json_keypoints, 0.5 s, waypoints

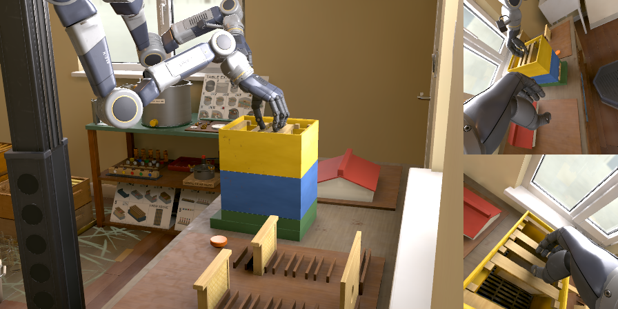R 524 -9 279, 6 7 -100, 97 -23 4, 25, tips 15 26 125, 21 67 125, 4 67 126, -13 67 122, -28 69 109. L 401 315 349, 0 -1 -100, -23 97 -1, 33, tips 15 -23 125, 21 -71 125, 4 -71 125, -12 -71 121, -27 -73 109. Base. Camera 557 -1384 605, -9 95 -28, 100 9 -2
{"right": {"points": [517.0, -17.4, 398.7, 502.0, -3.8, 278.3, 546.1, -14.2, 280.1], "thumb": [14.8, 26.4, 124.6], "index": [21.0, 66.9, 125.2], "middle": [4.2, 66.7, 125.8], "ring": [-12.5, 67.2, 121.6], "little": [-28.0, 69.5, 109.3]}, "left": {"points": [400.8, 315.4, 468.5, 395.2, 340.4, 348.4, 407.3, 289.0, 348.7], "thumb": [14.9, -23.1, 124.7], "index": [21.0, -70.7, 125.4], "middle": [3.9, -71.2, 125.5], "ring": [-12.2, -71.4, 121.4], "little": [-27.3, -72.9, 109.4]}, "base": [0.0, 0.0, 0.000]}

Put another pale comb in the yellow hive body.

{"right": {"points": [512.2, -37.8, 427.6, 496.5, -24.0, 307.0, 543.1, -35.2, 309.2], "thumb": [14.8, 25.4, 124.6], "index": [21.0, 68.9, 125.2], "middle": [4.2, 68.7, 125.8], "ring": [-12.5, 69.2, 121.7], "little": [-27.0, 71.5, 109.3]}, "left": {"points": [400.9, 315.5, 468.5, 395.3, 340.3, 348.4, 407.3, 289.2, 348.7], "thumb": [15.0, -23.1, 124.8], "index": [20.9, -70.8, 124.7], "middle": [3.9, -71.3, 125.5], "ring": [-12.2, -71.5, 121.4], "little": [-27.4, -73.0, 109.4]}, "base": [0.0, 0.1, 0.000]}
